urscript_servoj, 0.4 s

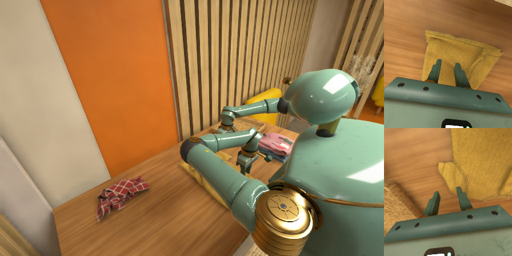R joints 100 35 -97 86 -125 92 -156, 598 -195 847, 12 0 -99, 0 100 0, 40. L joints 104 -2 -101 103 -123 95 -102, 370 -79 846, 4 0 -100, 0 100 0, 32. Torso joints 230. Base. Camera 37 504 1477, 67 -55 -50, -66 -75 -6
servoj([1.7473, 0.6126, -1.6869, 1.4963, -2.1732, 1.6131, -2.7202]) # right
rq_move(161) # right
servoj([1.8082, -0.0434, -1.7698, 1.8017, -2.1426, 1.6622, -1.7874]) # left
rq_move(182) # left
set_torso([0.230])
set_base([0.000, 0.000, 0.0000])

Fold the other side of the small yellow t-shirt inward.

servoj([1.7035, 0.5595, -1.6829, 1.3907, -2.1797, 1.5486, -2.7361]) # right
rq_move(168) # right
servoj([1.7365, -0.2248, -1.7901, 1.6176, -2.1335, 1.6354, -1.7731]) # left
